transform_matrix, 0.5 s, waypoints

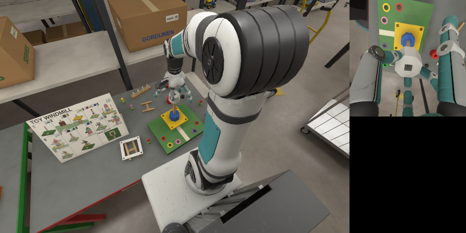R 462 -82 323, 0 1 -100, 78 -62 -1, 50, tips 0 -31 146, 94 -30 144, 20 27 146, -19 27 146, -89 -29 145. Base. Camera 4 154 888, 49 -25 -83, -46 -89 0
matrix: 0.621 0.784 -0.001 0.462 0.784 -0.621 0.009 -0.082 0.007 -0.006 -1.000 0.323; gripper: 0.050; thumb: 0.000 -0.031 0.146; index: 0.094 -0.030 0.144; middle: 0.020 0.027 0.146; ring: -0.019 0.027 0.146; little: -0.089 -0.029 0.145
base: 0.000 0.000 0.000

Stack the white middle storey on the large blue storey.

matrix: 0.621 0.784 0.003 0.462 0.784 -0.621 0.011 -0.082 0.011 -0.005 -1.000 0.244; gripper: 0.035; thumb: 0.000 -0.022 0.142; index: 0.099 -0.032 0.140; middle: 0.013 0.020 0.143; ring: -0.013 0.021 0.143
